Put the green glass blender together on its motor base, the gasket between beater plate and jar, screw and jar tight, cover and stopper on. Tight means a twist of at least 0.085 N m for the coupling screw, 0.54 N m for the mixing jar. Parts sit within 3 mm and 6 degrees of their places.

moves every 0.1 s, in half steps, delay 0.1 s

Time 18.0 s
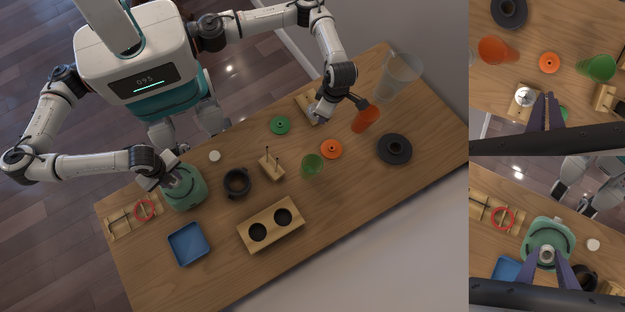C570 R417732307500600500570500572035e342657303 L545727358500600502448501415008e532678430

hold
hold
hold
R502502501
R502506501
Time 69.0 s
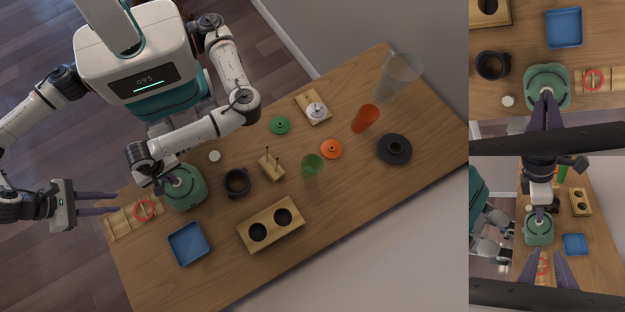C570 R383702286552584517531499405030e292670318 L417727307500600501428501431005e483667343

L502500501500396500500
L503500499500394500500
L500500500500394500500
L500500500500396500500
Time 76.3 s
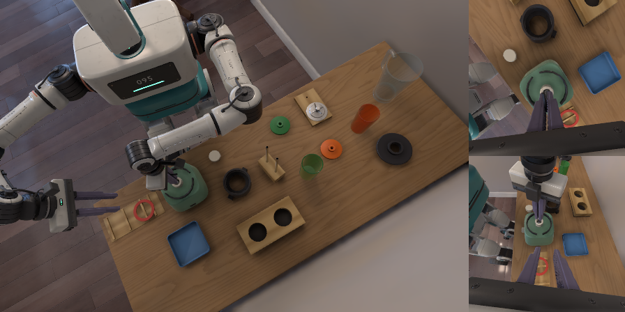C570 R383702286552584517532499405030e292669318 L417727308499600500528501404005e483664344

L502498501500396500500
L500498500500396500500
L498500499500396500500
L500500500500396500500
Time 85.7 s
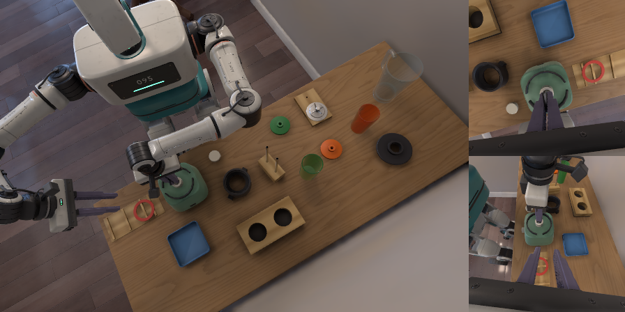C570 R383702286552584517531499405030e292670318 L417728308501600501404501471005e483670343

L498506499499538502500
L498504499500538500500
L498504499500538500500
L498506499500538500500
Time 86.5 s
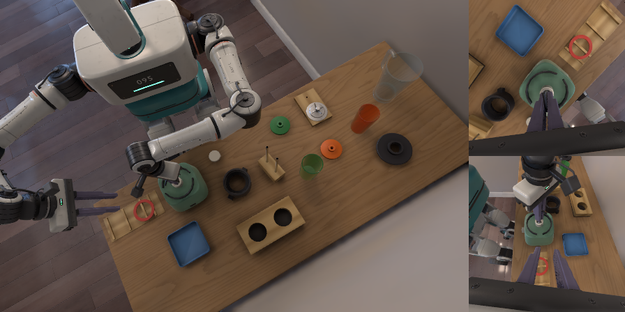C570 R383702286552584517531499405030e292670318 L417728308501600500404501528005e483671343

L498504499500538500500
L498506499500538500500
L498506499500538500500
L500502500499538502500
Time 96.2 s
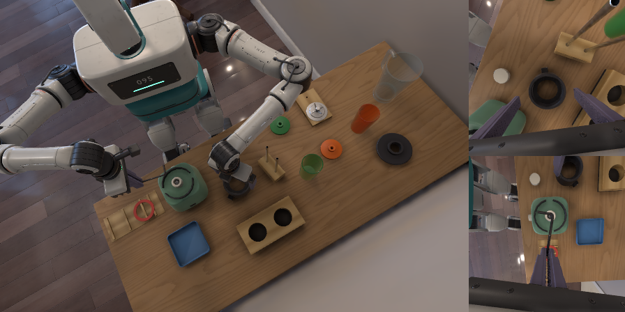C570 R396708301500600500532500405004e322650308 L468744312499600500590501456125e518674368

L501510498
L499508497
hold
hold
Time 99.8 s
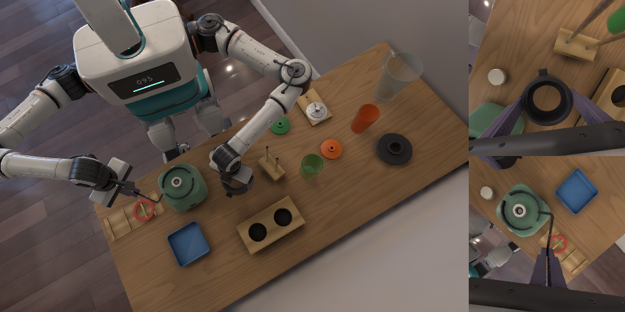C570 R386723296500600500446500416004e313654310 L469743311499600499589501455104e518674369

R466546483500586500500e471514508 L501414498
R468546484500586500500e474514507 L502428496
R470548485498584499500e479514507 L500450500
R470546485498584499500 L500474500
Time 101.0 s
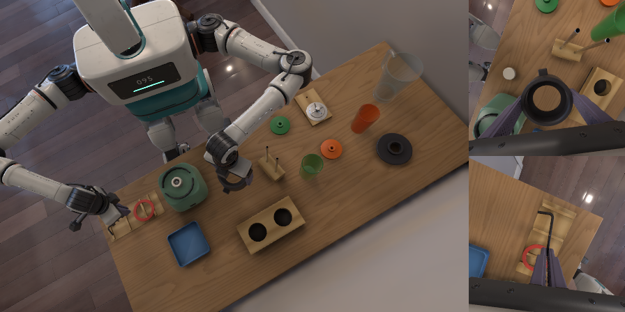C570 R365753284500600500439500579004e299665314 L469727311499600500589501455104e517667369

R490528497498526499500
R496524498498512499500
R500520500500504500500
R500516500
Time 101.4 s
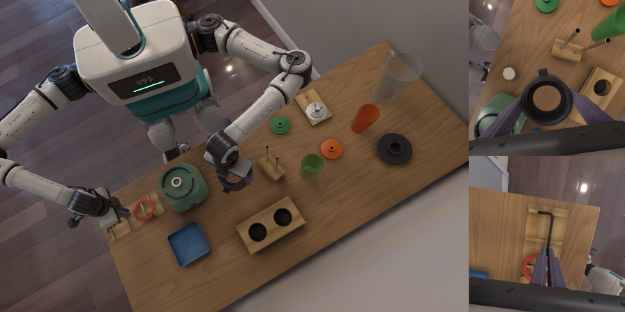C570 R364759284500600500450500587004e299667314 L469726311499600500589501455104e517667369

R500508500
R500504500
hold
L500500500
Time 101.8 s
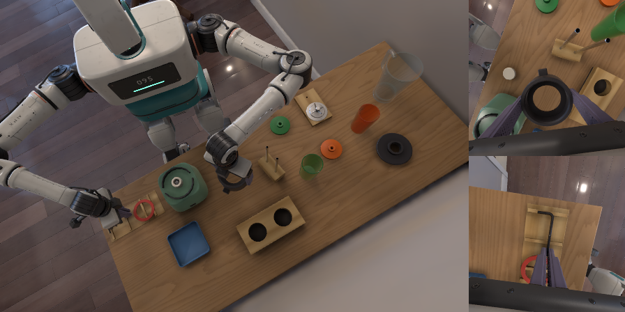C570 R364760284500600500450500587004e299668314 L469727311499600500589501455104e517667369

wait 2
R497500501
R495502502
R495504502
R497508501
R498512499
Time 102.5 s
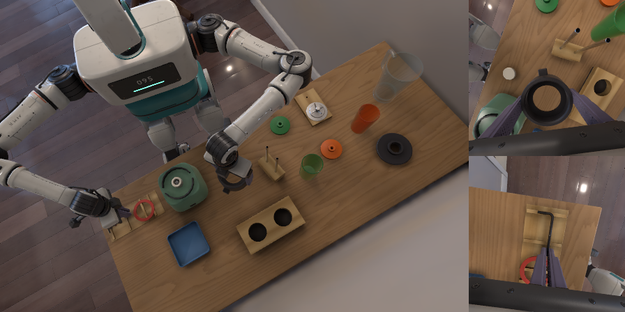C570 R363761284500600500450500586004e298668314 L469727311499600500589501455104e517667369

R498512499
R500510500
R500510500
R500508500
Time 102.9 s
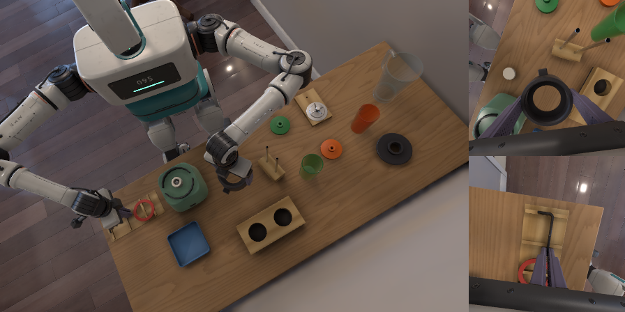C570 R363763284500600500450500587004e299669314 L469727311499600500589501455104e517667369

hold
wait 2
R500500500500500500522
hold
hold
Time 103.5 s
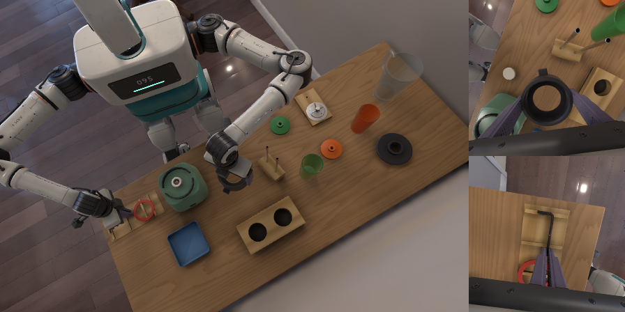C570 R363764284500600500450500587004e299669313 L469727311499600500589501455104e517667369

hold
hold
hold
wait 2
R500496500 L487498500500504500500
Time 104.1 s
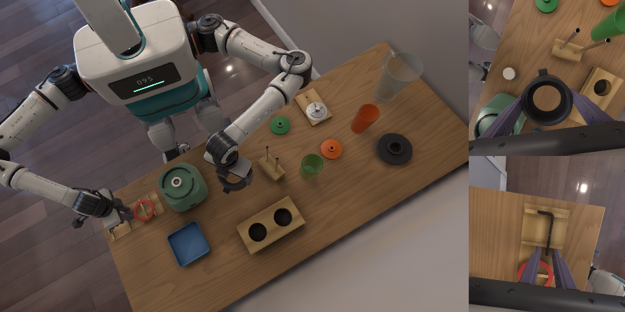C570 R363764284500600500450500587026e299669313 L469727311499600500589501455104e517667369

R498488499 L470494501500510500500
R497478501 L449492499500516500500
R497470501 L430492497500524500500
R500458500 L414488493500530500500e451484454
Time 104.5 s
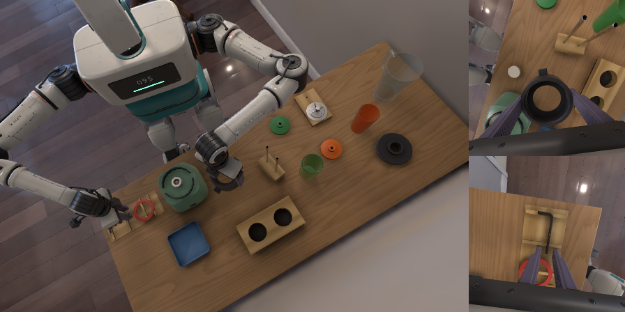C570 R363760284500600500450500587026e298668315 L458725311499600500583501444104e512666363

R502444501 L403484492500532500500e442480451
R500426500 L402486496500532500500
R497414501e493466514 L402490496499532502500
R497408501 L404496495499532502500
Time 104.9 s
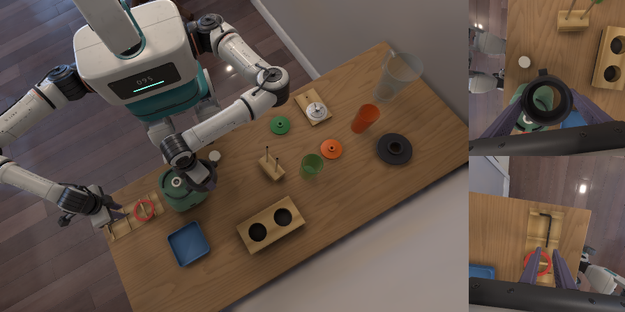C570 R362744284500600499450501587026e296662317 L437722309499600501566501425104e498663352

R498412499 L409504495499530502500
R498432499 L424510496499524502500
R501456498 L444512497499518502500
R503480499 L466516497499512502500
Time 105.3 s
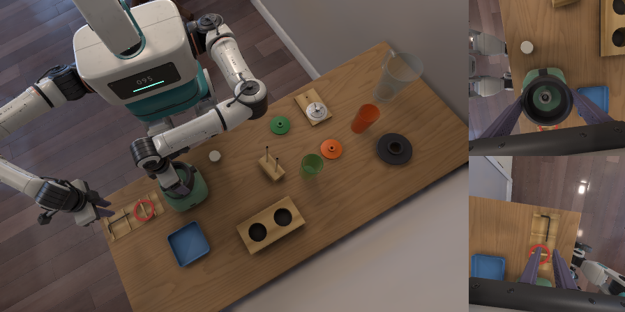C570 R362729284500600500450500587026e295657319 L420724308499600501551501414104e485664345

L484518497
L495518497
L499516497500500500500
L498512499
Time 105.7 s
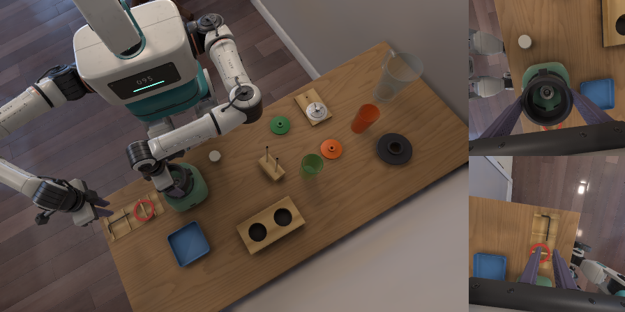C570 R362728284500600500450500587026e296657319 L417728308499600500549501413104e483666344

L498508499
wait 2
L500500500
hold
L500500500501500498500
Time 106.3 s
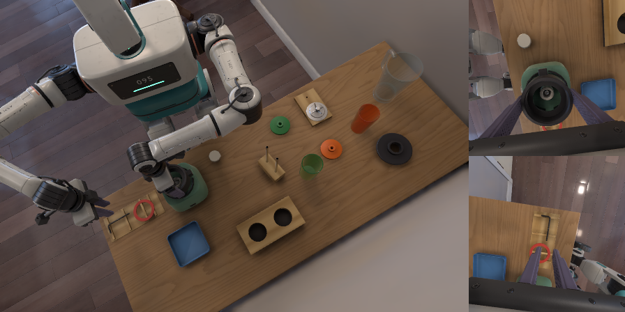C570 R362728284500600500450500587026e296657319 L417729308499600500549501413104e483666344

L502502501504502491500
L504504502508502484500
L502508501
L500508500502500496500
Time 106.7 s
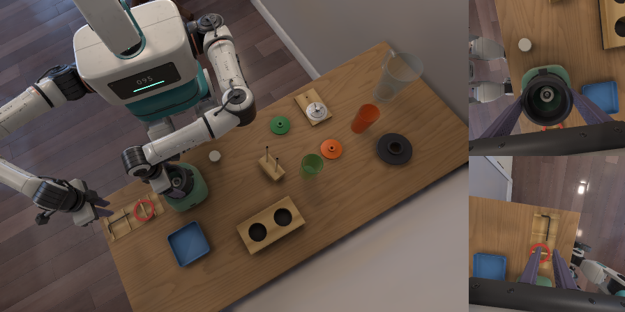C570 R362728284500600500450500587026e296657319 L418730308506600505548501412104e478666342

L498506499
L495502497
L495502497499500502500
L500504500496500503500
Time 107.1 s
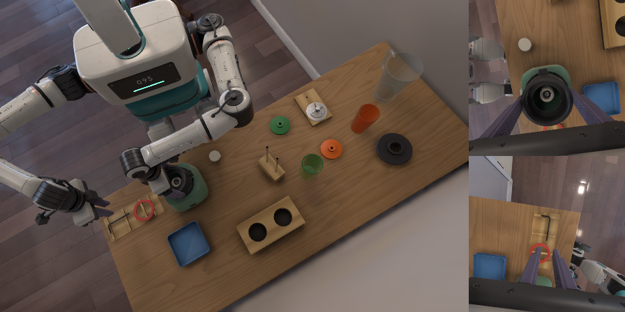C570 R362728284500600500450500587026e296657319 L417731307507600505548501412104e477666342

L500506500495500506500
L499508502496500509500
L501510503498500508500
L501512503497500505500
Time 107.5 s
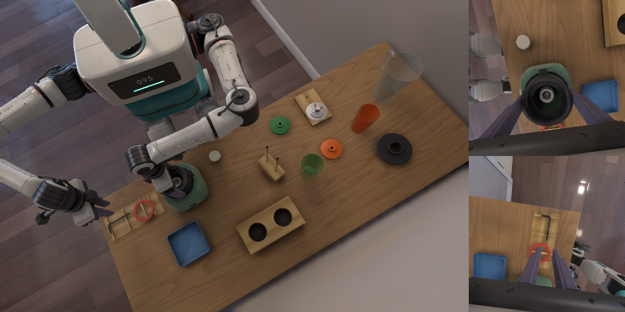C570 R363728284500600500450500587026e296657319 L417733308501600501548501412104e482668343

L502512501498500504500
L502508501
L500506500
hold
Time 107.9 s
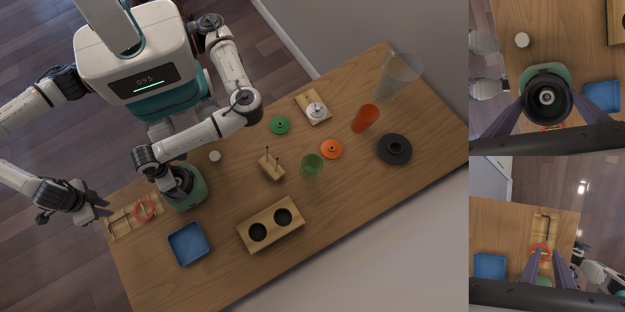C570 R362728284500600500450500587026e296657319 L418735308499600500548501412104e484669343

hold
L499502502500500500518
hold
hold
hold
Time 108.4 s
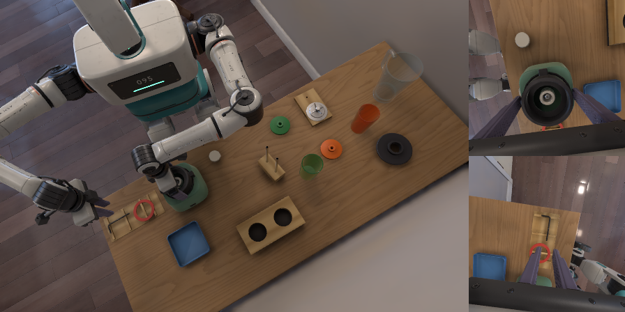C570 R362728284500600500450500587026e296657319 L417735308499600500548501412122e484669343

hold
hold
R503502499500488500540 L500492500
R508504502500474500540 L501484498
R516508503500456500540 L501470498
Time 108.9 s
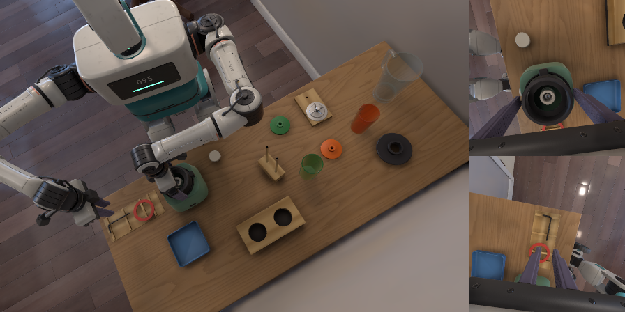C570 R363728284500600500442500581026e296657318 L418733308499600500548501412122e484668343

R522512504500436500540 L500456500
R526514506500424500540e518500486 L508448502
R526514506500418500540e520498487 L518452504
R529516505500416500528 L541464511
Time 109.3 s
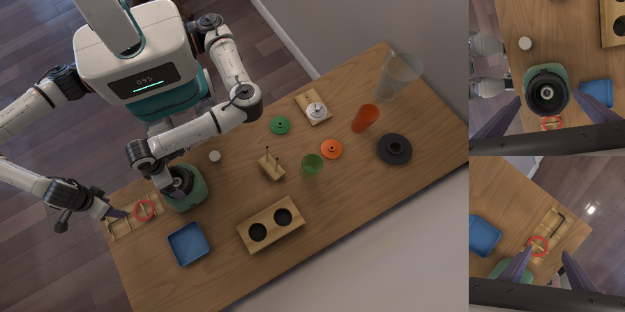C570 R368731286500600500408500538091e300657316 L419723308499600500548501412122e485663345

R530516503500416500500 L561482521
R530516506500416500500 L579498526
R528518507501418498500 L587512527
R522530504501432498500 L581522526
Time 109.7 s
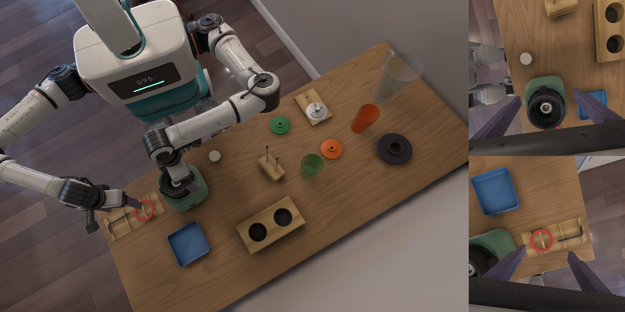C570 R375735287500600501403500474098e305660312 L436722314499600500548500412122e500664353

R517544502500450500500e515514487 L570526521
R510558503500470500500e512514490 L552520517
R504562502498486499500 L534510512
R502552501 L517504506
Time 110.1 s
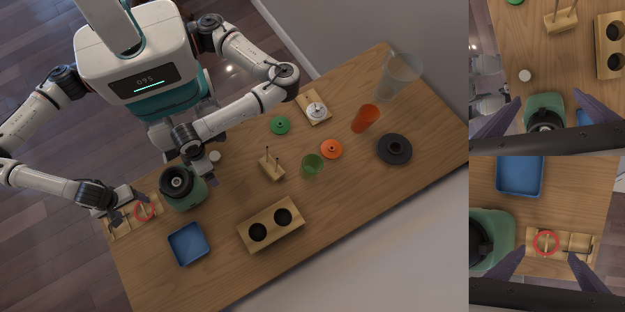C570 R377747287500600500413500450098e307664310 L448726318499600500548501412122e510667360

R502538501
R500526500
R500518500
R502514501
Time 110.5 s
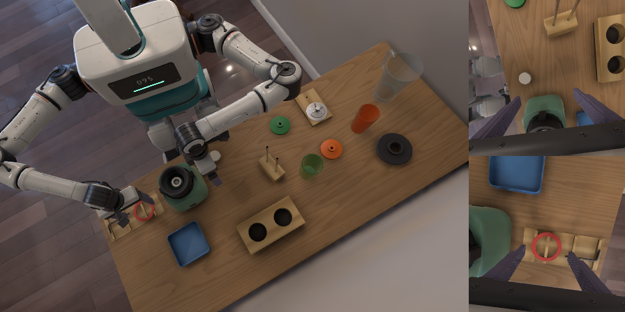C570 R377754287500600500413500450098e308667309 L448726318499600500548501412122e510667361

R502510501
hold
hold
hold
R500504500
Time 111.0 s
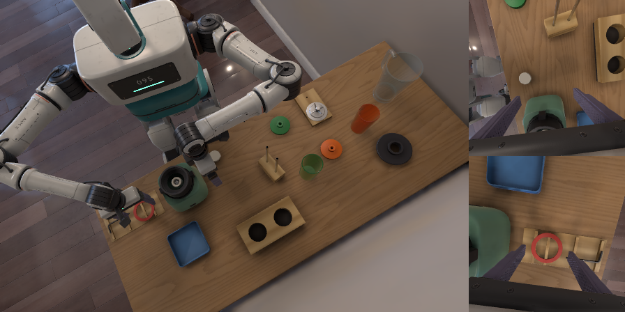C570 R378755288500600500413500450098e308667308 L448726318499600500548501412122e510667360

R500510500
R500520500
R500526500
R500530500
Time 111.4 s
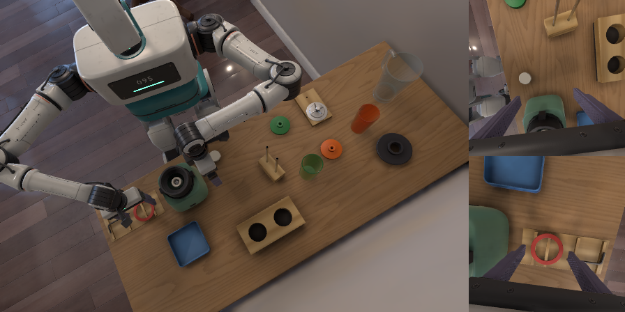C570 R378759288500600500413500450098e309669308 L448726318499600500548501412122e510667360

R500528500
R500520500
R500510500
R498504499
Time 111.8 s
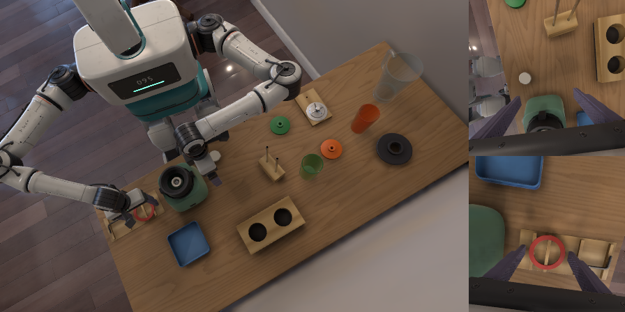C570 R378763288500600500413500450098e310671307 L448726318499600500548501412122e510667360

hold
R500500500
hold
R500500500500500500495
R500500500
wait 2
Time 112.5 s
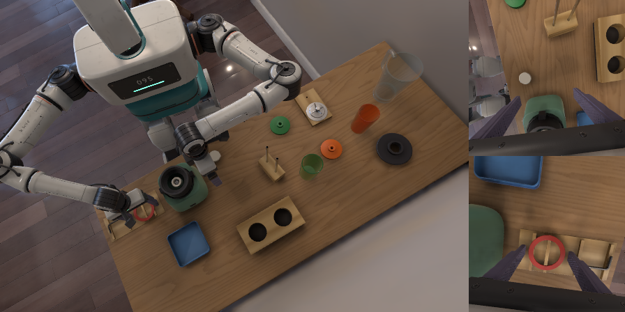C570 R378764288500600500413500450098e309671307 L448726318499600500548501412122e510667360

hold
R500500500500500500495
hold
R500500500500500500495
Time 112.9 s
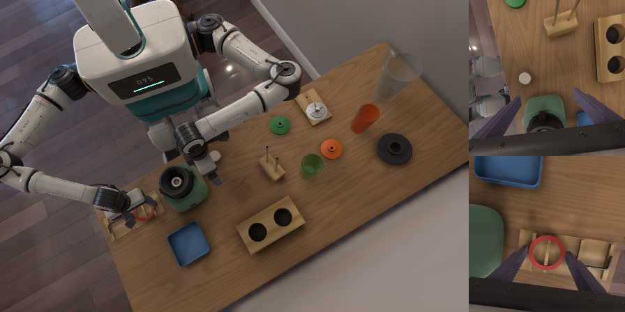C570 R378764288500600500413500450088e309671307 L448726318499600500548501412122e510667360

hold
R500500500500500500495
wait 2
R500498500
R500488500
R500472500
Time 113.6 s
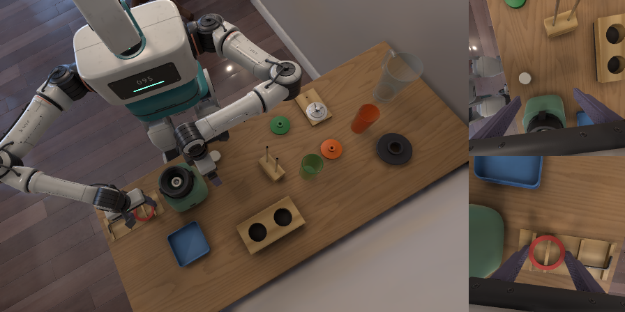C570 R378763288500600500413500450083e309671307 L448726318499600500548501412122e510667360

R502450501
R502428501
R500410504502500501500e492458512
R497404510e491456513
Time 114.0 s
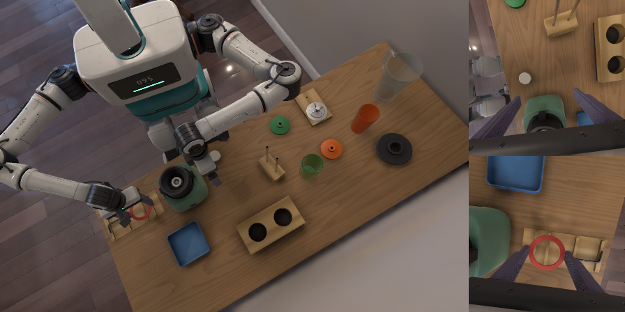C570 R378750288500600500413500450083e307664310 L448726318499600500548501412122e510667360

R493416523e485462517
R489434539e480472519
R486452560
R480466577
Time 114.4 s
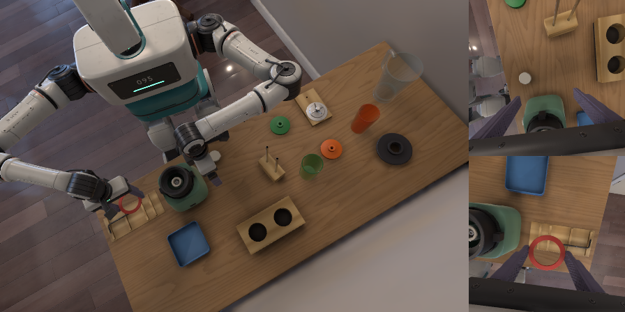C570 R376733294500600500413500450083e303658314 L448726318499600500548501412122e510667360

R477474582
R480480577
R486488556
R493492532
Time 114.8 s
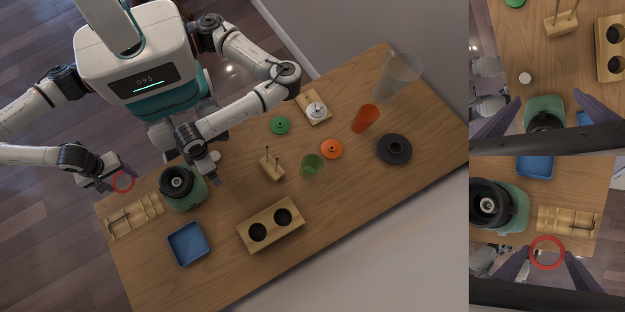C570 R371727311500600499413500450083e296657318 L448726318499600500548501412122e510667360

R497498514
R498500504
hold
hold
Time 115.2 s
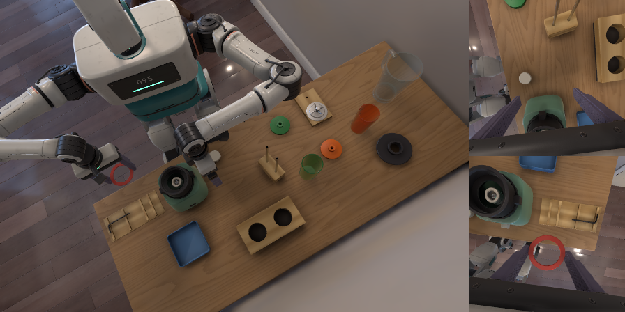C570 R370727314500600500413500450083e296657319 L448726318499600500548501412122e510667360

B499500501
B494500508
B485500521
B475499537
R503498504 B465498550
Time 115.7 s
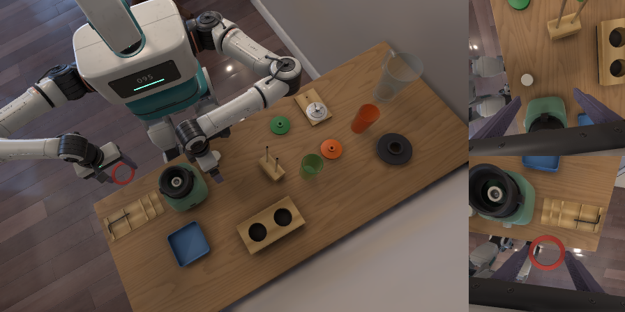C570 R373727317500600501416500446083e300657319 L451726324499600501552501415122e510667373

L501500503 B458498559
B454498566
B452497569
B452497568
